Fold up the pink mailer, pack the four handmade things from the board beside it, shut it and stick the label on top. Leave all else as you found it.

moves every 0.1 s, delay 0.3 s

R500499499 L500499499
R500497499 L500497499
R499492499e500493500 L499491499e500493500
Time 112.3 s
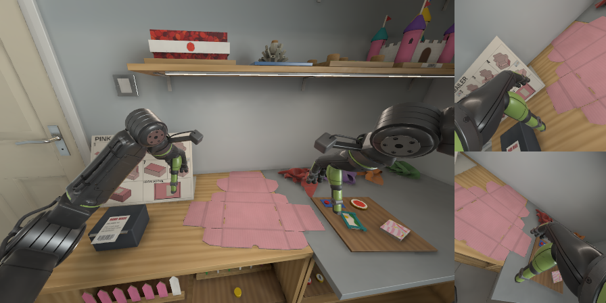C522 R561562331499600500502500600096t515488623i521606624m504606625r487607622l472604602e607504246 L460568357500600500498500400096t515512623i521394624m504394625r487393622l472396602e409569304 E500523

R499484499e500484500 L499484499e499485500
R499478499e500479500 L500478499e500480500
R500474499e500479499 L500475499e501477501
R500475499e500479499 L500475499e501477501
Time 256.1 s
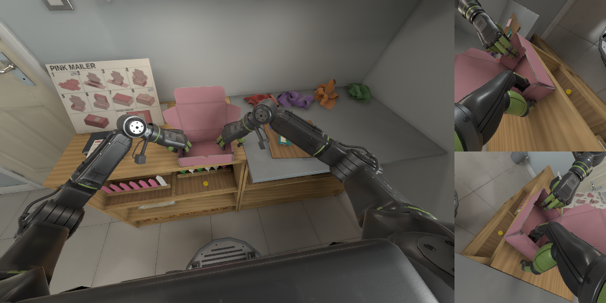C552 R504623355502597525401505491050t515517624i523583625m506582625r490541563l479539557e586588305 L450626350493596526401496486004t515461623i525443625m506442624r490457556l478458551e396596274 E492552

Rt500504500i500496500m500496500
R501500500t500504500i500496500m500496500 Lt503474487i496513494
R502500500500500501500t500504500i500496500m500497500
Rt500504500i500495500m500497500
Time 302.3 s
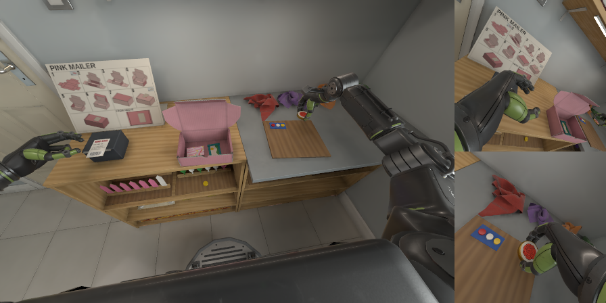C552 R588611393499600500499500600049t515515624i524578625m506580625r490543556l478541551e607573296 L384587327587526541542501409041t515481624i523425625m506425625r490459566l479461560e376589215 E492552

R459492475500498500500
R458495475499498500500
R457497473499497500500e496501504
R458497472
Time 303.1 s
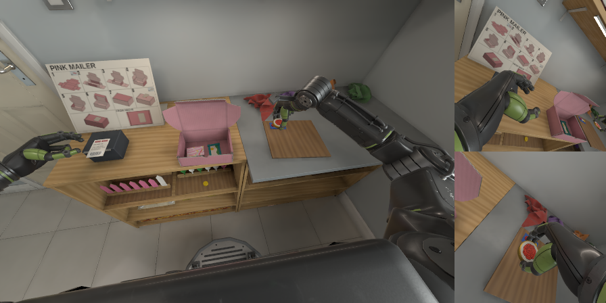C552 R549604370499600501493499600049t515515624i524578625m506580625r490543556l478541551e607575296 L384587328587526541542501409041t515481624i523425625m506425625r490459566l479461560e376589215 E492552

R459496473499498500500
R460495474500498500500t502518498
R459496473500497500500
R460496475
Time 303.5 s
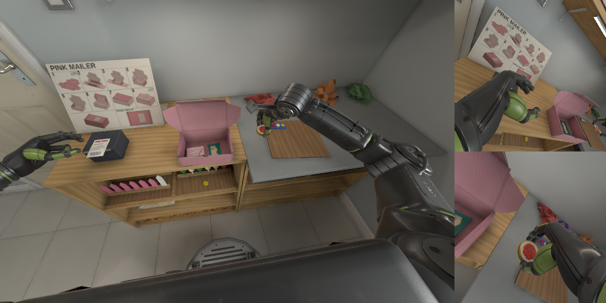C552 R533603359499600500490500599049t515515624i524578625m506580625r490543556l478541551e602578300 L384587328587526541542501409041t515481624i523425625m506425625r490459566l479461560e376589215 E492552

R458498482499498500500e465503518
R455500491e460501519
R452502499500499500500e456502517
R451503502e454502514
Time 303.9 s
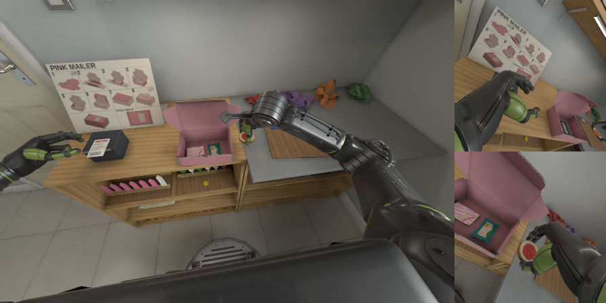C552 R514602349499600500487500599049t516515625i524578625m506580625r490543556l478541551e590581307 L384587328587526541542501409041t515481624i523425625m506425625r490459566l479461560e376589215 E492552

R453503503e455500511
R453505503500499501500e456500508
R454507505e457499505
R457510507
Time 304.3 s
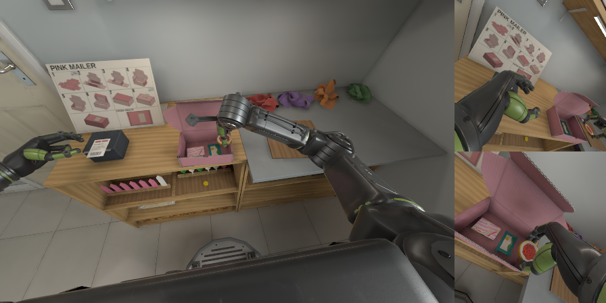C552 R493603349500600500486500599049t516515625i524578625m506580625r490543556l478541551e571582315 L384587328587526541542501409041t515481624i523425625m506425625r490459566l479461560e377589215 E492552

R459518508
R464524508
R480533506
R495539504
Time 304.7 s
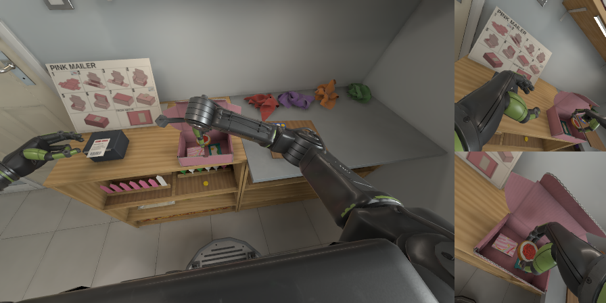C552 R473608352500600499485501599049t516515625i524578625m506580625r490543556l478541551e552581317 L384587328587526541542501409041t515481624i523425625m506425625r490459566l479461560e377589215 E492552

R502535501
R503525499e503509496
R502512498
hold
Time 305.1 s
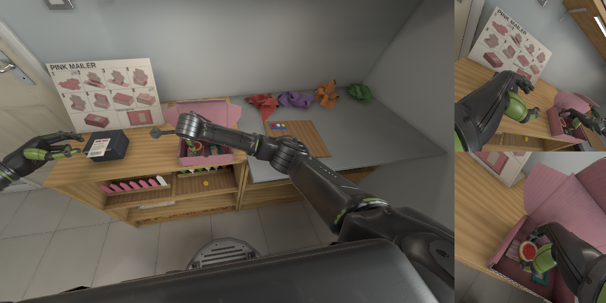C552 R465623354500600499485501599049t516515625i524578625m506580625r490543556l478541551e544586314 L384587328587526541542501409041t515481624i523425625m506425625r490459566l479461560e377589215 E492552

Rt500518497
hold
hold
hold
R502499500
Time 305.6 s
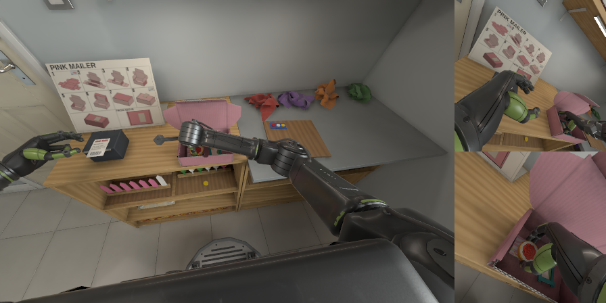C552 R465627354499600500485500599049t516515625i524578625m506580625r490543556l478541551e545588313 L384587328587526541542501409041t515481624i523425625m506425625r490459566l479461560e377589215 E492552

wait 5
Rt500509499i500496499m500495499
Rt500499500i500499500m500499500
Rt500498500i500502500m500502500
Rt500497500i500505500m500504500
Rt500495500i500507500m500506500r500499502l500499502
Ri500505500r500497503l500499504
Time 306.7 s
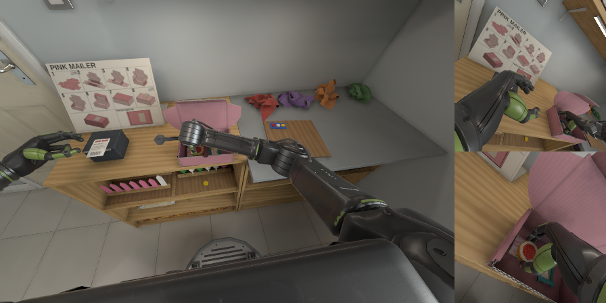C552 R465627354499600500485500599052t515512625i524579625m506581625r490543556l478541551e545588313 L384587328587526541542501409041t515481624i523425625m506425625r490459566l479461560e377589215 E492552

Rt500498500m500501500r500498506l500499503
Rm500499500r500499504l501499505
R501488499
R502469498m500499500r500500502l501499504
